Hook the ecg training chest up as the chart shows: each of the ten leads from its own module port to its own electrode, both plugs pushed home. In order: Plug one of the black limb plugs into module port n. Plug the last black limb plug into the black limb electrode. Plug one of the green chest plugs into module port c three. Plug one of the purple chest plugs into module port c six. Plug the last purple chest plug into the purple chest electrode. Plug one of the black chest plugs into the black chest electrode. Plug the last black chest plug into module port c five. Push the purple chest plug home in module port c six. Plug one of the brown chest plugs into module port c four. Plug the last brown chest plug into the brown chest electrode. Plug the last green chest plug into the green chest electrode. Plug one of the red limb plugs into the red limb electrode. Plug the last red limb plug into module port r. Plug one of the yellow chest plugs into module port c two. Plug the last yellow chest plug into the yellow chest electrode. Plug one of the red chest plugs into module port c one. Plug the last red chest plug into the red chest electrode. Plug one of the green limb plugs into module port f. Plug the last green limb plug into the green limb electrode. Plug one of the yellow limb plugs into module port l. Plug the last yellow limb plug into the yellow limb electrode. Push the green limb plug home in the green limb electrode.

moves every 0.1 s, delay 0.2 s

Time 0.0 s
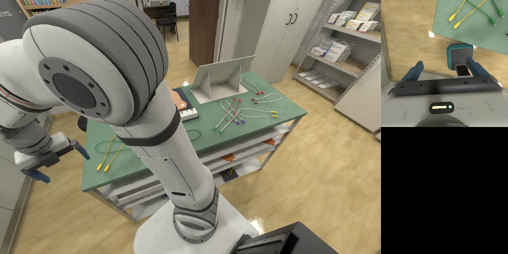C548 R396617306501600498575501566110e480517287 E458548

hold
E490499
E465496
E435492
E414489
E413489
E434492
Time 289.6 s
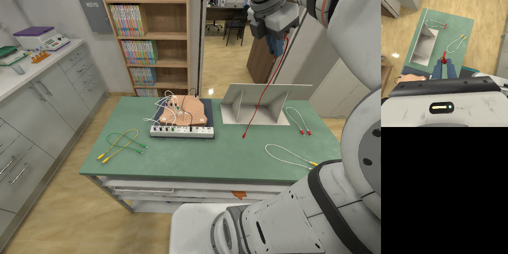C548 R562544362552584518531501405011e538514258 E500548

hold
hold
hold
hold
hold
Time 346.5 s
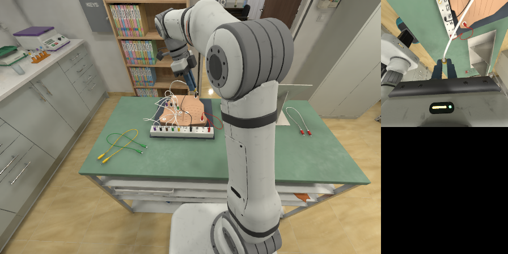C548 R501589381534593487534501594011e520525305 E500548

R463505536507503517500
R472511531508506515500
R482517525509510512500
R493521519508513510500
R500524517508515508500
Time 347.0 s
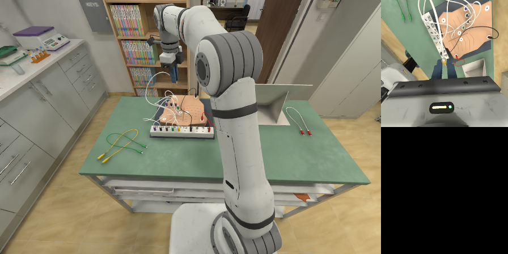C548 R482591398507600497536500593011e516531315 E500548

R503525516508516506500
R502524515508516506500
R501524516507516506500
R502525517507516506500
R503525518508516506500
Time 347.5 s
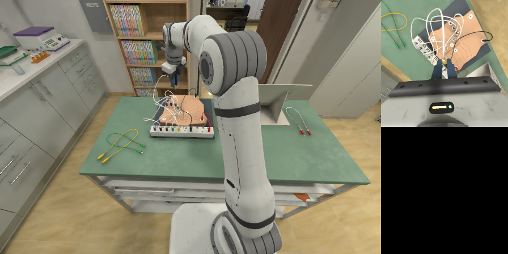C548 R479603408493599512559494580011e518531316 E500548

R503524518508515506500
R503525515507515506500
R504527513507516506500
R504527509508516505500
R503527505508516505500
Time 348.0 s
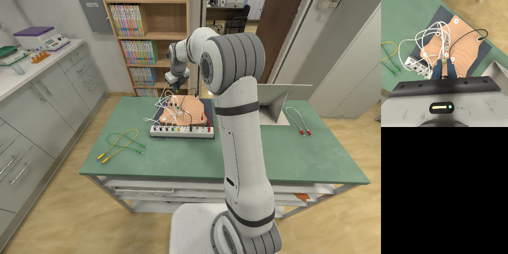C548 R479617419488595530582493556011e519532318 E500548

R503527503507515506500
R504528503507515506500
R505530503507516505500
R504532501507515505500
R502533501506511505500
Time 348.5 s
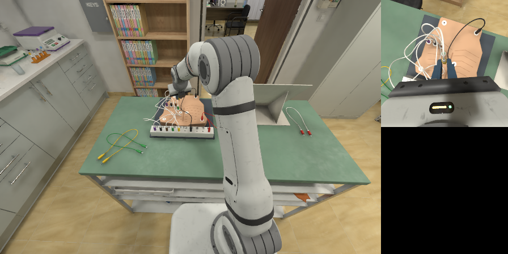C548 R481632424489588546596497529011e518534320 E500548

R501532501504508503500
R501526500
R500517499501501501500
R500509499
R500503499
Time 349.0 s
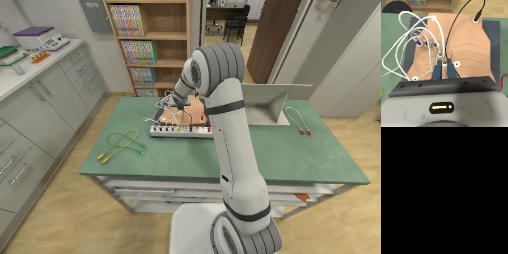C548 R482648425493584555599501511011e514539326 E500548

hold
hold
hold
R500500500
hold
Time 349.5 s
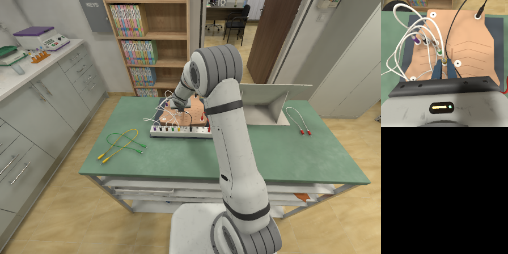C548 R482651425492583555599502511011e514540327 E500548

hold
R500502501
R500504502
R500505501
R500505500
R499504499
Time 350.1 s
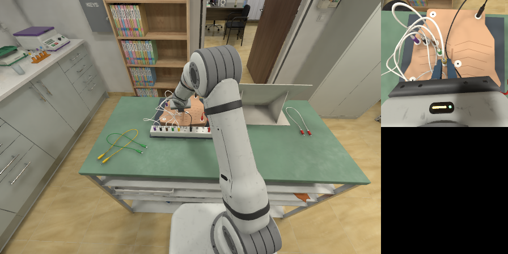C548 R482652425492583555599502511011e513540327 E500548

R499503500
R499503500
R500503500
R500504499
R500504499
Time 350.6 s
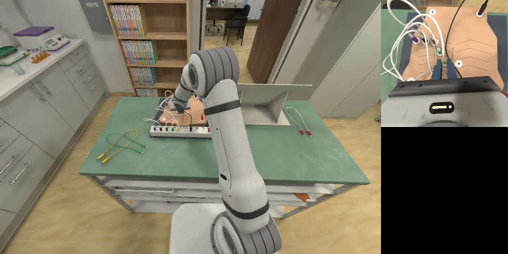C548 R482655425493583555599502511011e513542329 E500548

hold
R500503499
hold
hold
hold
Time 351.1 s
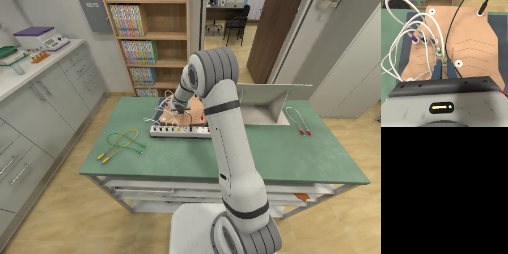C548 R482655425492583555599502511011e513542329 E500548

R499504499
R499506499
R499508500
R499509500499500500500
R499510500
